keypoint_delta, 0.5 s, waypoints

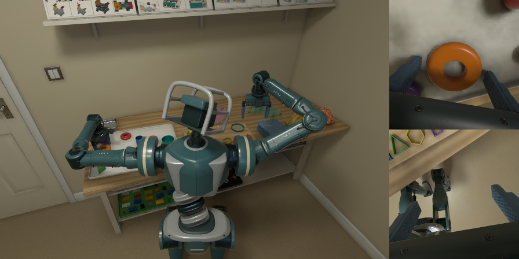R 304 620 970, 0 100 0, 100 0 -1, 110. L -574 884 1035, 0 100 0, -32 0 -95, 96. Base. Camera 909, -1 59 81, 100 1 0

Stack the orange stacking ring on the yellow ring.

L499505500503501506499500495 B500500500
